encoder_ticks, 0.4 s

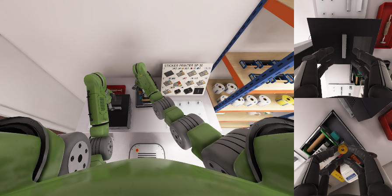R joints -26 39 8 51 139 120 113, 583 51 113, 0 0 -100, 61 80 0, 19, tips 19 -18 146, 18 17 147, -18 7 146, -18 -5 146. L joints 10 -39 83 71 115 153 -74, 409 253 202, 0 0 -100, 100 0 0, 46, tips 18 31 147, 18 -31 147, -18 -31 146, -18 31 147. Torso joints 848. Base. Head 0 60. Camera 100 2 827, 50 0 -87, 0 -100 0
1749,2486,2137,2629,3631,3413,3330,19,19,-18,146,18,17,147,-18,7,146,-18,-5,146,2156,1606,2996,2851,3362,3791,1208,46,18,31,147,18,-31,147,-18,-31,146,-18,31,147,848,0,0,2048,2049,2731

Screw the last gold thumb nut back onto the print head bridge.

1749,2486,2137,2629,3630,3414,3330,28,18,-23,147,18,23,147,-18,13,146,-18,-11,146,2156,1606,2996,2851,3362,3791,1209,46,18,30,147,18,-31,146,-18,-32,146,-18,32,147,848,0,0,2048,2049,2731
